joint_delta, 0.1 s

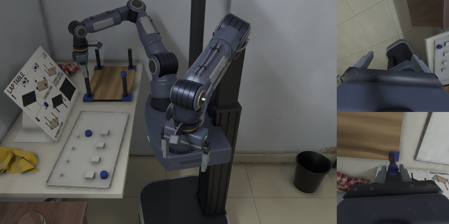R joints 68 42 83 100 -61 86 -152, 425 -348 155, 0 0 -100, 3 100 0, 36. L joints 34 -29 -17 113 -21 80 2, 124 448 268, 0 0 -100, 78 -62 0, 110. Torso joints 505. Base. Camera 303 1082 918, -16 -79 -59, -98 20 0

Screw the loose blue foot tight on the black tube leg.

R502498502503502499502484 B500500500
